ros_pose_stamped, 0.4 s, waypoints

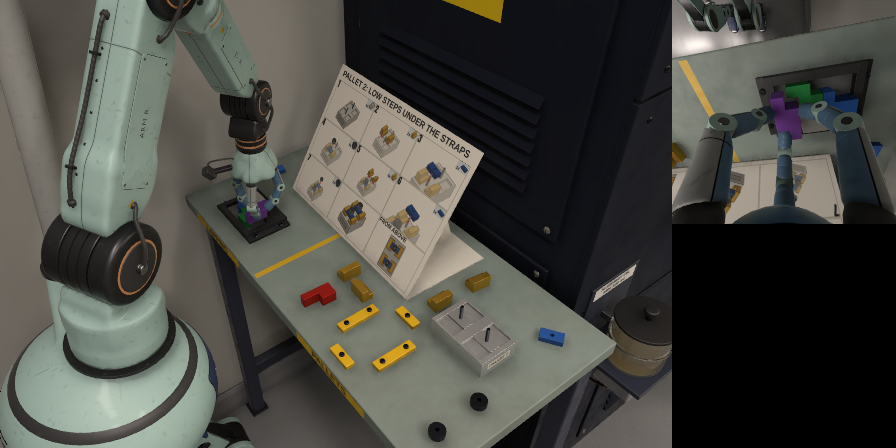R 276 247 916, -4 1 -100, 52 85 -1, 28, tips 0 -20 146, 23 13 147, -16 11 146. Base. Camera 10 -697 1679, 32 69 -65, 89 -46 -4
pose: {position: {x: 0.2756, y: 0.2466, z: 0.9155}, orientation: {x: -0.271, y: -0.962, z: 0.000, w: 0.020}}
gripper: {position: 0.0280}
thumb: {thumb_x: 0.0000, thumb_y: -0.0202, thumb_z: 0.1461}
index: {index_x: 0.0230, index_y: 0.0132, index_z: 0.1468}
middle: {middle_x: -0.0161, middle_y: 0.0105, middle_z: 0.1456}
base: {forward: 0.0000, left: 0.0000, turn_left: 0.000}

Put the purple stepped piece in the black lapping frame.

pose: {position: {x: 0.2743, y: 0.2475, z: 0.9085}, orientation: {x: -0.272, y: -0.962, z: -0.001, w: 0.027}}
gripper: {position: 0.0130}
thumb: {thumb_x: 0.0010, thumb_y: -0.0133, thumb_z: 0.1432}
index: {index_x: 0.0090, index_y: 0.0042, index_z: 0.1398}
middle: {middle_x: -0.0091, middle_y: 0.0095, middle_z: 0.1436}
